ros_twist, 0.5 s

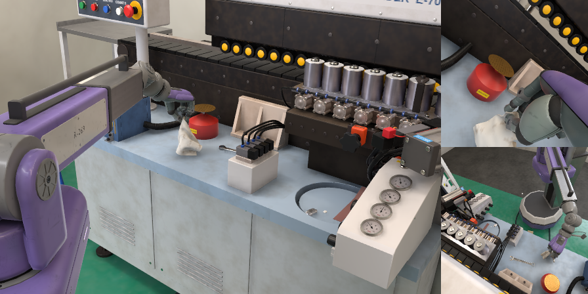R 343 786 139, 19 14 -97, 79 57 24, 0, tips 16 44 120, 24 57 122, 6 55 122, -8 29 64, -17 31 56. Camera 297 -590 669, 11 90 -41, 99 -11 2

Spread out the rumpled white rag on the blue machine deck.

twist: {linear: {x: -0.078, y: -0.058, z: -0.050}, angular: {x: -0.03, y: 0.03, z: 0.00}}
gripper: {position: 0.000}
thumb: {thumb_x: 0.000, thumb_y: 0.000, thumb_z: 0.000}
index: {index_x: 0.000, index_y: 0.000, index_z: 0.000}
middle: {middle_x: 0.000, middle_y: 0.000, middle_z: 0.000}
ring: {ring_x: 0.000, ring_y: 0.000, ring_z: 0.000}
little: {little_x: 0.000, little_y: 0.000, little_z: 0.000}
